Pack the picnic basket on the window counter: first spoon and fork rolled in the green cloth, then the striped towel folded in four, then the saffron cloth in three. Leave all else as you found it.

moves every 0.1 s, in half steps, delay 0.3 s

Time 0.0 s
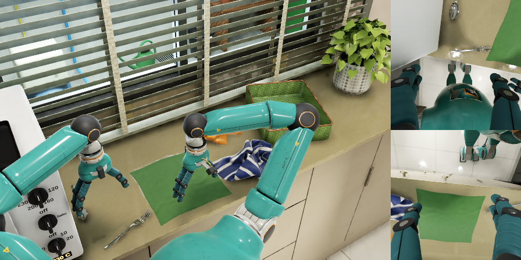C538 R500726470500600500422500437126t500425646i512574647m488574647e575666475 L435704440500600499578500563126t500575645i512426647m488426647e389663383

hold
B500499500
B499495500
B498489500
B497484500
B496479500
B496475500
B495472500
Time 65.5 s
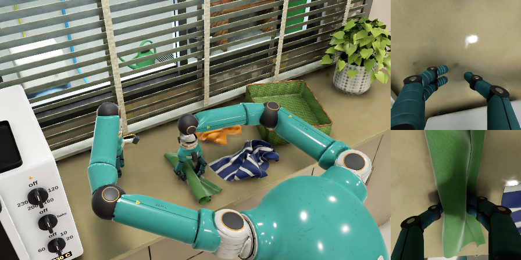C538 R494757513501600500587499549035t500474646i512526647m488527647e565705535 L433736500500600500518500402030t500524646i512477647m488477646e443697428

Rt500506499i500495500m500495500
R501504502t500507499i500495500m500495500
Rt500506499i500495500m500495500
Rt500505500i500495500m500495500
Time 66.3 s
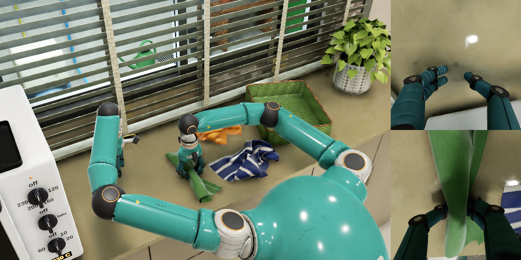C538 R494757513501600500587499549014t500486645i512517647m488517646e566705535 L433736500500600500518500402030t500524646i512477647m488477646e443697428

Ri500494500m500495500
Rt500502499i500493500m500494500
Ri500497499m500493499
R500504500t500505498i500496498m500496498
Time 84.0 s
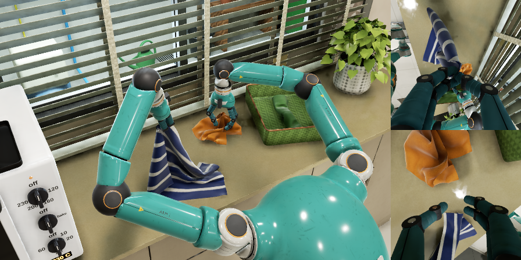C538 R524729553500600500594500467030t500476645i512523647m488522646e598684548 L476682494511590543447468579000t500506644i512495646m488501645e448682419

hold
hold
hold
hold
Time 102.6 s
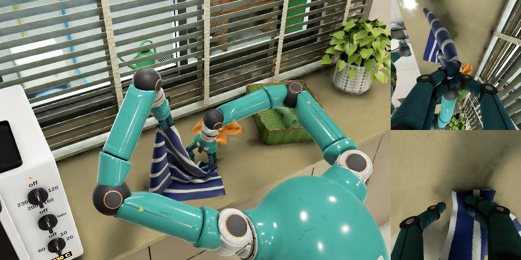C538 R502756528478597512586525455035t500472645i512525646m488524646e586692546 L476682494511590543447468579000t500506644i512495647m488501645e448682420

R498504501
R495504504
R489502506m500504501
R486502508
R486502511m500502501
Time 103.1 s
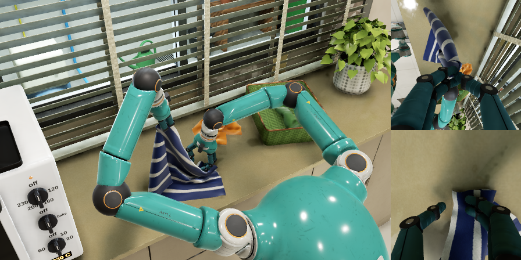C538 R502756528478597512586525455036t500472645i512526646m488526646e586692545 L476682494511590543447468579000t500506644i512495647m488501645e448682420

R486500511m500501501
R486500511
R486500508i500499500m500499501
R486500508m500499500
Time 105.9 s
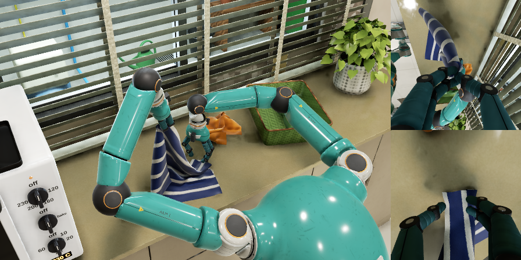C538 R501750531499600500590501457037t500472645i512527646m488527646e576693540 L476682494511590543447468579000t500506644i512495647m488501645e448682420

hold
hold
hold
hold
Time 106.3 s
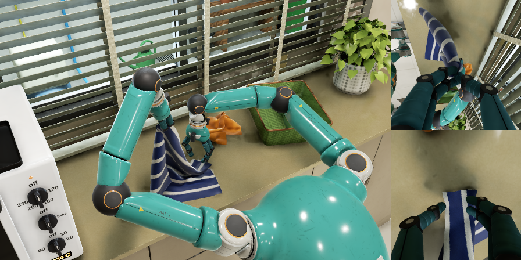C538 R501750531499600500590501457037t500472645i512527646m488527646e576693540 L476682494511590543447468579000t500506644i512495647m488501645e448682420

hold
hold
hold
hold
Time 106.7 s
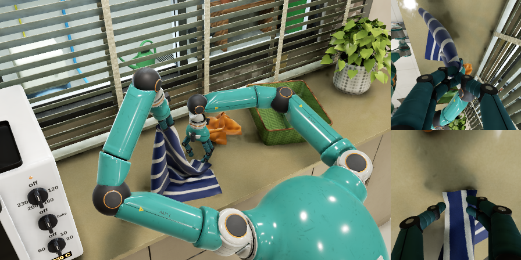C538 R501750531499600500590501457037t500472645i512527646m488527646e576693540 L476682494511590543447468579000t500506644i512495647m488501645e448682420

hold
hold
hold
hold
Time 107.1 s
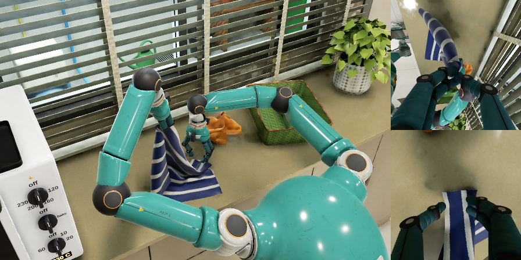C538 R501750531499600500590501457037t500472645i512527646m488527646e576693540 L476682494511590543447468579000t500506644i512495647m488501645e448682420

hold
hold
hold
hold
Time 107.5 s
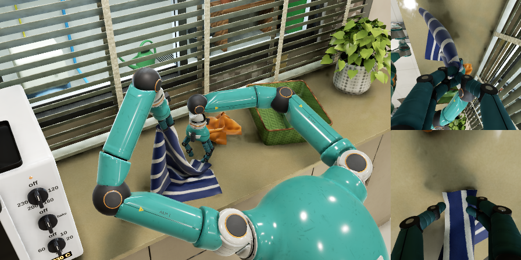C538 R501750531499600500590501457037t500472645i512527646m488527646e576693540 L476682494511590543447468579000t500506644i512495647m488501645e448682420

hold
hold
hold
hold
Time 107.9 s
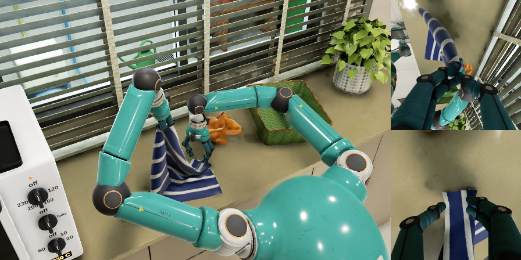C538 R501750531499600500590501457037t500472645i512527646m488527646e576693540 L476682494511590543447468579000t500506644i512495647m488501645e448682420

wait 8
R500502500t500501500m500499500 L500502503
R498504501t500505499i500497500m500497500 L501506504
R497508500500498500500t500502500i500499500m500499500 L502510506
R495512496500496500500t500506498i500496499m500496499 L503512508
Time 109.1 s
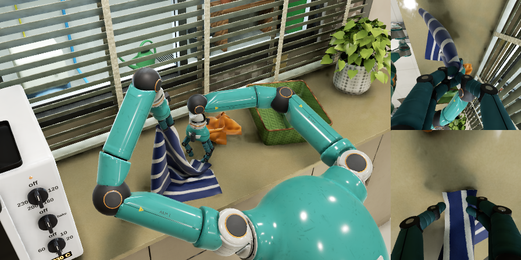C538 R501750531499600500590501457037t500472645i512527646m488527646e576693540 L476682494511589543447468579000t500506644i512495647m488501645e448682420

R494512495t500499500i500499500m500500501 L505514509
R495512496502498499500m500500501 L505516509
R498514497500498500500t500497501i500501501m500501501 L503518510
R498516497500498500500 L504516512
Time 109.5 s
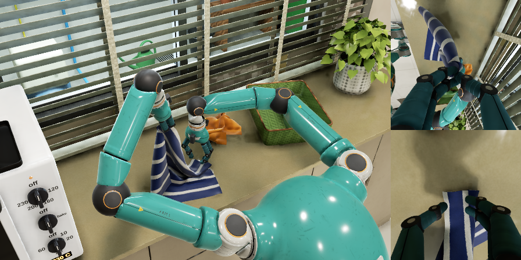C538 R500752531499600500591501458031t500477645i512525646m488524646e575694540 L477684496511590543447468579000t500506644i512495647m488501645e448682420

R497518500500498500500 L504514512
R499518498 L505514509
R500514500 L503510508
R500510500 L502506506
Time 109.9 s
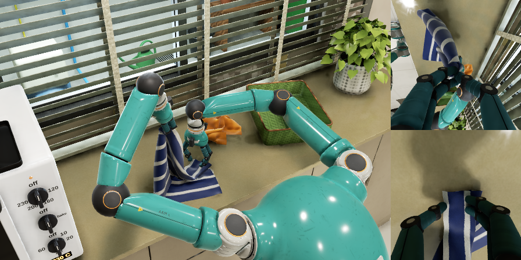C538 R499755530499600500592501460034t500474645i512525647m488525647e574695540 L478688498511590543447468579000t500506644i512495647m488501645e447683420

hold
hold
hold
hold
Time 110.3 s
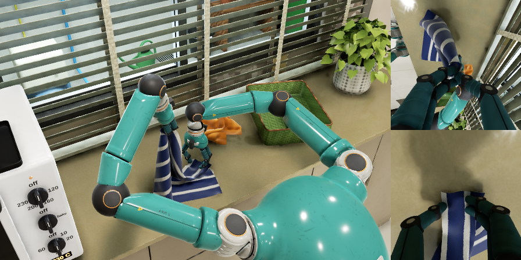C538 R499757530499600500592501460034t500474645i512525646m488525647e574697540 L478690500511590543447468579000t500505644i512495647m488501645e447684421

Rm500500499 L500500500
hold
hold
R500506500
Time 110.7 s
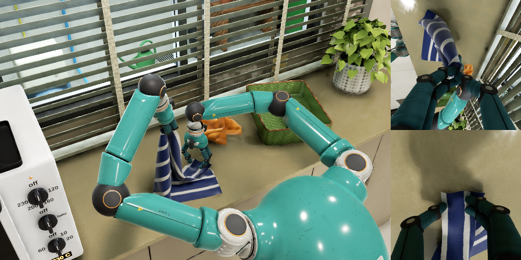C538 R499757530500600500592500460034t500474645i512525646m488525647e574697540 L478690500511590543447468579000t500505644i512495647m488501645e447684421

R500508500
Rt500501500i500499501m500500501
Rt500505500i500496501m500497501
hold
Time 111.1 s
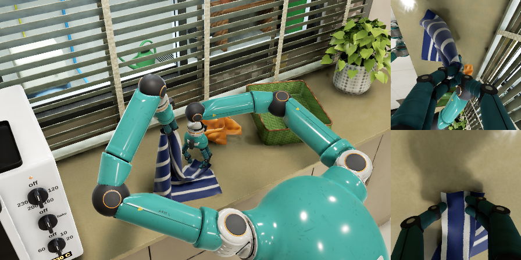C538 R499757530500600500592500460033t500474645i512525646m488525646e574697540 L478690500511589543447468579000t500505644i512495647m488501645e447684421

Ri500496500m500496500
Rt500504500i500495500m500495500
Rt500504500i500495500m500495500
Rt500504500
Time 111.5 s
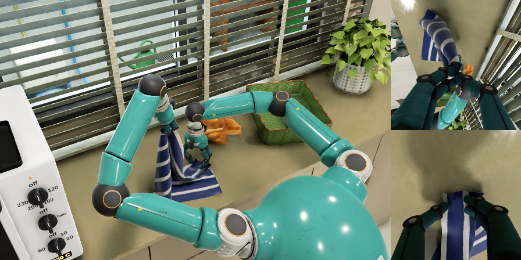C538 R499757530500600500592500460027t500478645i512522646m488523647e574697540 L478690499511589543447468579000t500505644i512495647m488501645e447684421

Rt500505500i500496500m500496500
Rt500504500i500496500m500496500
Rt500504500m500496500
Rt500504500i500497501m500496501
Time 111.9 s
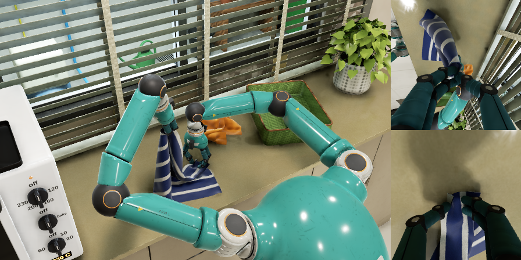C538 R499757530500600500592500460018t500482645i512517646m488518646e574697540 L478690499511589543447468579000t500505644i512495647m488501645e447684421

Rt500505500i500497501
Ri500497501m500496501
Rt500504500i500496500m500495500
Rt500505500i500496500m500495500
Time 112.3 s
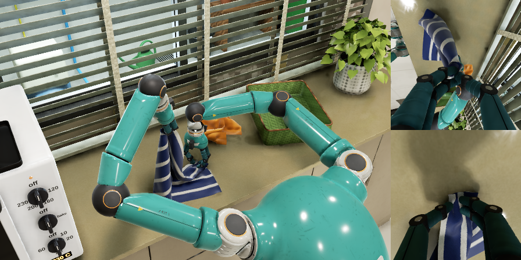C538 R499757530499600500592501460009t500487645i512513646m488514646e574697540 L478690499511589543447468579000t500505644i512495647m488501645e447684421

Rm500495500
Rt500505500i500497501m500496500
Rt500505500i500496501m500496500
Rt500505500m500495500
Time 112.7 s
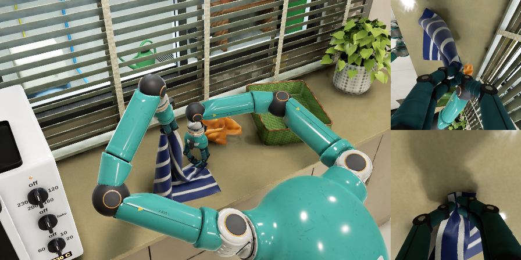C538 R499757530499600500592501460000t500492646i512509646m488510646e574697540 L478690500511589543447468579000t500505644i512495647m488501645e447684421

Rt500505500i500495500
Ri500494500m500495500
Rt500502499m500494500
Rt500506497i500496498m500496498
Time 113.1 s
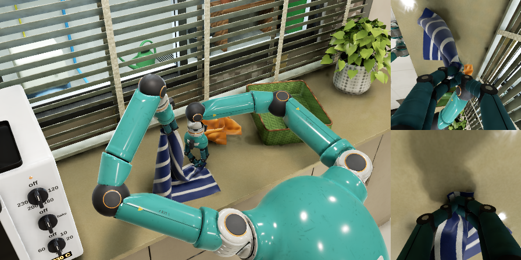C538 R499757530499600500592501460000t500495646i512506647m488506647e574697540 L478690499511589543447468579000t500505644i512495647m488501645e447684421

Rt500510495i500493497m500492497
Rt500514493i500491495m500490495
Rm500491496
hold
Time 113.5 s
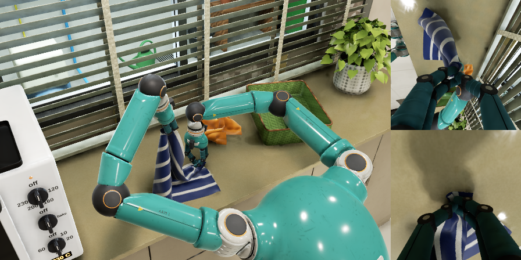C538 R499757530499600500592501460000t500496646i512503647m488504647e574697540 L478690499511589543447468579000t500505644i512495647m488501645e447684421

hold
hold
hold
hold
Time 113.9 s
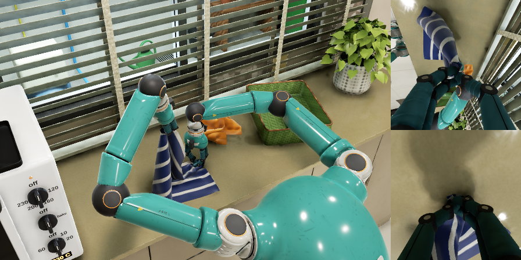C538 R499757530499600500592501460000t500499645i512502646m488502646e574697540 L478690500511589543447468579000t500505644i512495647m488501645e447684421

hold
hold
hold
hold
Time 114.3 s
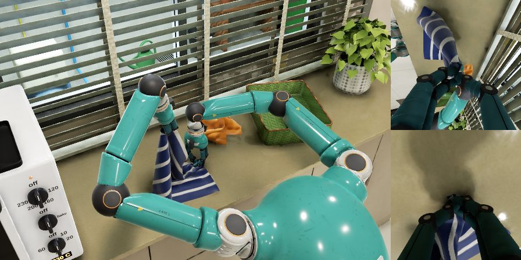C538 R499757530499600500592501460000t500499645i512502646m488502646e574697540 L478690500511589543447468579000t500505644i512495647m488501645e447684421

hold
hold
hold
hold
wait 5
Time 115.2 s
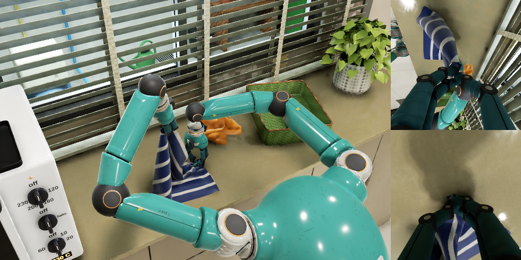C538 R499757530499600500592501460000t500499645i512502646m488502646e574697540 L478690500511589543447468579000t500505644i512495647m488501645e447684421

hold
hold
R501502502
R501496502t500510495
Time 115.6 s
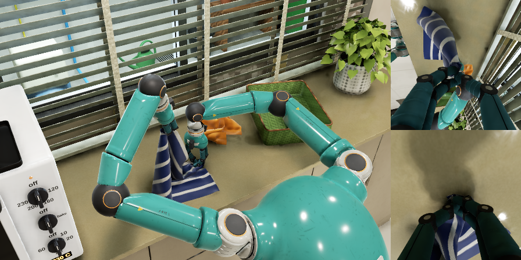C538 R499757530499600500592501460000t500499645i512502646m488502646e574697540 L478690500511589543447468579000t500505644i512495647m488501645e447684421

R500486500t500501497i500500498m500500498
R500478500t500485500i500513500m500513500
R501476502t500474501i500518500m500517500 L500500500
R501478502t500475502i500520501m500520501
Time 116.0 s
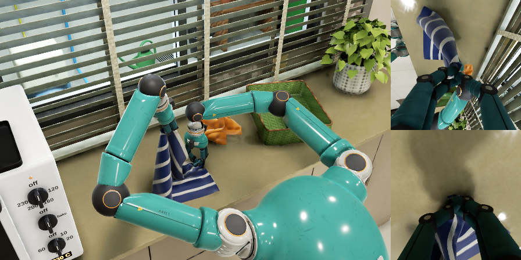C538 R499757530499600500592501460000t500500645i512502646m488502646e574697540 L478690500511590543447468579000t500505644i512495647m488501645e447684421

R500478503t500483501i500516501m500516501
R500478503
R501480502
R502480503
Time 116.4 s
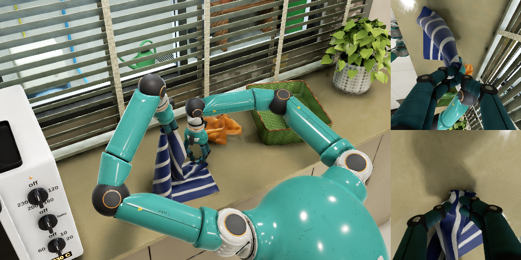C538 R499752530499600500592501460019t500480645i512517646m488516646e574695539 L478690500511589543447468579000t500505644i512495647m488501645e447684421

R501480504
R500482503
R500488500
R500492500
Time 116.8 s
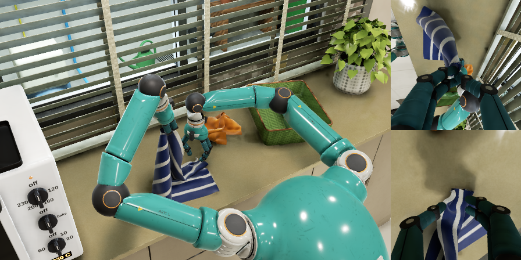C538 R499747531499600500592501460036t500473645i512526647m488526647e574692539 L478690500511589543447468579000t500505644i512495647m488501645e447684421

hold
hold
hold
hold
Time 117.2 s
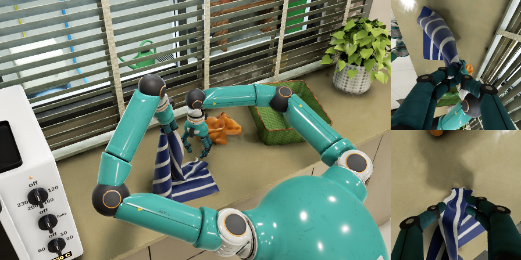C538 R499744531499600500592501460036t500473645i512526647m488526647e574691538 L478690500511589543447468579000t500505644i512495647m488501645e447684421

hold
hold
hold
hold
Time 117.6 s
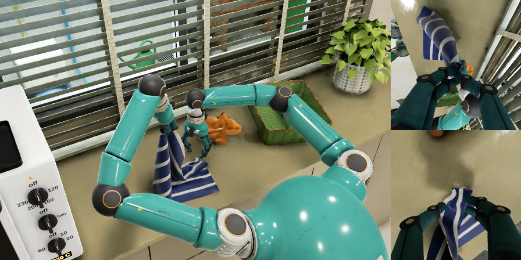C538 R499744531499600500592501460036t500473645i512526647m488526647e574691538 L478690500511590543447468579000t500505644i512495647m488501645e447684421

hold
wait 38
R498502501500502500500t500505500i500495500m500495500
R496508501499506498500
R496516501499512498500i500495500m500495500
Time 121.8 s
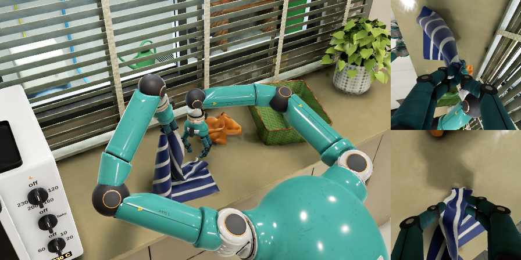C538 R499744531499600500592501460036t500473645i512526647m488526647e574691538 L478690500511589543447468579000t500505644i512495647m488501645e447684421

R494520502500516497500t500505500i500495500m500495500
R492522503499516496500t500502499i500498499m500498499
R492522503498518497500t500506499i500496499m500495499
R494524502499518498500t500501500i500499500m500498500
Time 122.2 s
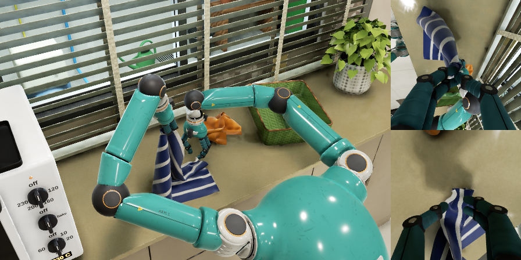C538 R499747532500600500589500454027t500477645i512521647m488521647e573692538 L478690500511590543447468579000t500505644i512495647m488501645e447684421

R494524502499516498500t500504499i500497499m500496499
R496524501499512498500t500499501i500500501m500501501
R496524501499508498500
R498522501
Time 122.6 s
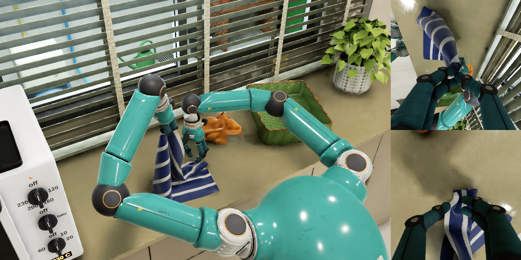C538 R497752532503600498582497443019t500482645i512518646m488517646e571695537 L478690500511590543447468579000t500505644i512495647m488501645e447684421

R500520500m500501500
R500516500
R500510500
R500510500
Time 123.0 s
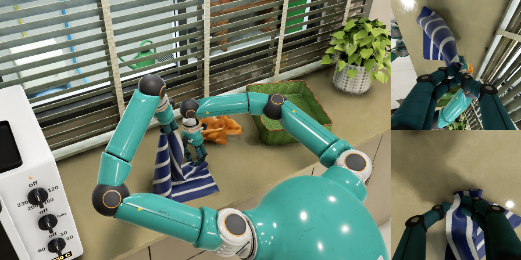C538 R496757532503600497579496439020t500481645i512518647m488518647e570698537 L478690500511590543447468579000t500505644i512495647m488501645e447684421

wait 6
R500508500
R500506500m500499501
Rt500501500i500498500
Rt500505500i500495500m500495500
Rm500495500
Rt500505500i500495500m500495500
Rt500505500i500495500m500495500
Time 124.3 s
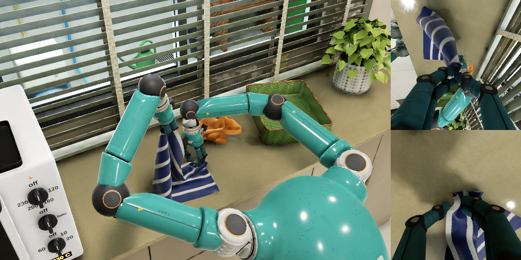C538 R496757532503600497579496439020t500481645i512518647m488518647e570698537 L478690500511589543447468579000t500505644i512495647m488501645e447684421

Rt500505500i500495500m500495500
Rt500505500i500495500
Rt500505500i500495500m500495500
Rt500505500i500495500m500495500
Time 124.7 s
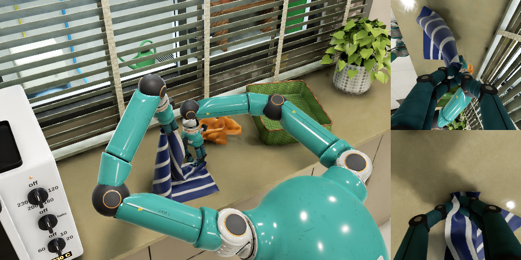C538 R497757532503600497579496439009t500486645i512512646m488513646e570699537 L478690500511589543447468579000t500505644i512495647m488501645e447684421

Rt500506500i500495500m500495500
Rt500507499i500494500m500495500
R500506500t500502499i500498500m500494500
Rt500505498i500496499m500497499
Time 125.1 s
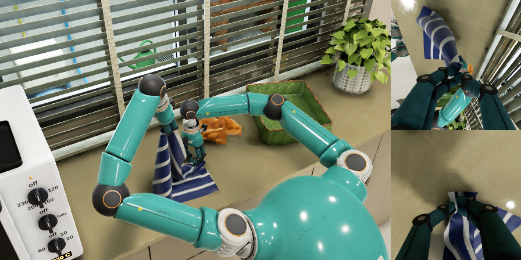C538 R497757532503600497579496439002t500490646i512509647m488510647e570698537 L478690500511589543447468579000t500505644i512495647m488501645e447684421

Rt500509496i500493497m500494497
Rt500513495i500490496m500491496
R498506501t500515493i500489495m500489495
Rt500513494
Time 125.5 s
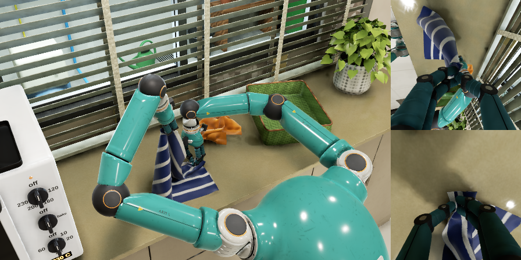C538 R497757532503600497579496439000t500491647i512508648m488508648e570698537 L478690500511589543447468579000t500505644i512495647m488501645e447684421

hold
Rm500490496
hold
hold
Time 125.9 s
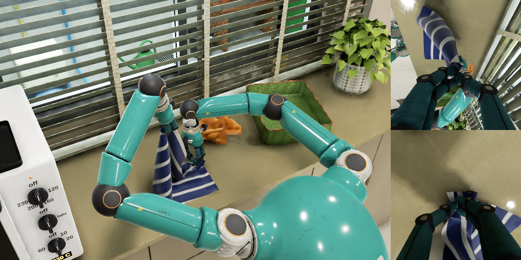C538 R496757532503600497579496439000t500494646i512506647m488508647e569698537 L478690500511589543447468579000t500505644i512495647m488501645e447684421

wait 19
R502504499
hold
R500502500
R500498500
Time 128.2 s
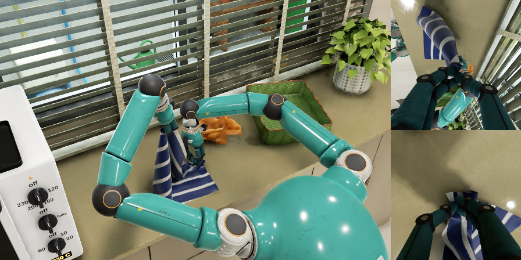C538 R496757532503600498579496439000t500495645i512506647m488508647e569698537 L478690500511589543447468579000t500505644i512495647m488501645e447684421

R502490499
R502484499
R500476497
R502470499
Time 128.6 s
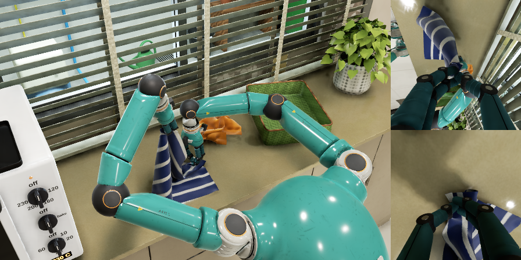C538 R497757532503600497579496439000t500497645i512501645m488508647e570698537 L478690500511590543447468579000t500505644i512495647m488501645e447684421

R504464499
R507460499
R508458501
R510460503
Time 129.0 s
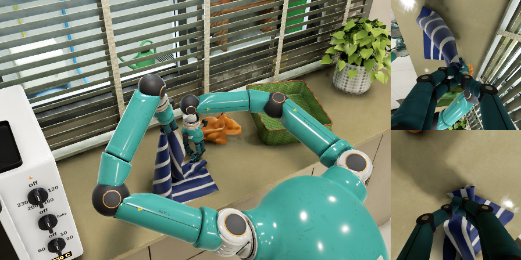C538 R497751532503600497579496439000t500497645i512501645m488508647e570696536 L478690500511589543447468579000t500505644i512495647m488501645e447684421

R507470502
R504480502
R503490500
hold
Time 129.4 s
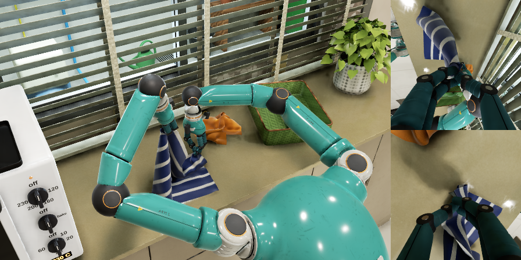C538 R499742532503600497579496439000t500497645i512501645m488508647e572691536 L478690500511589543447468579000t500505644i512495647m488501645e447684421

R500500500
hold
hold
hold
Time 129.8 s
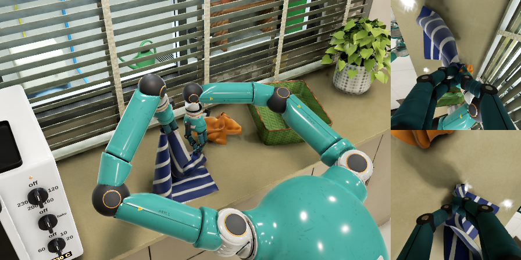C538 R499740532503600498579496439000t500497645i512501645m488508647e572690536 L478690500511590543447468579000t500505644i512495647m488501645e447684421

hold
hold
hold
hold
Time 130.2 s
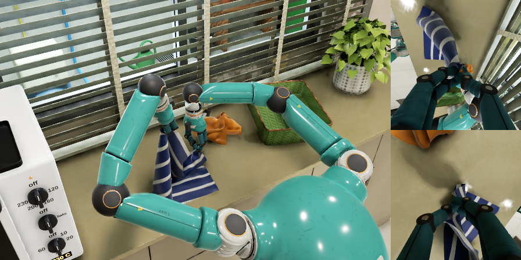C538 R499740533503600498579496439000t500497645i512501645m488508647e572690536 L478690500511589543447468579000t500505644i512495647m488501645e447684421

hold
hold
hold
hold
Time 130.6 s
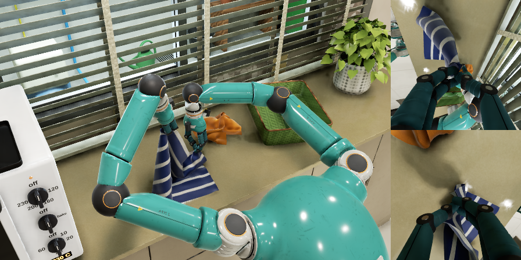C538 R499740532503600498579496439000t500497645i512501645m488508647e572690536 L478690500511589543447468579000t500505644i512495647m488501645e447684421

hold
hold
hold
hold
hold
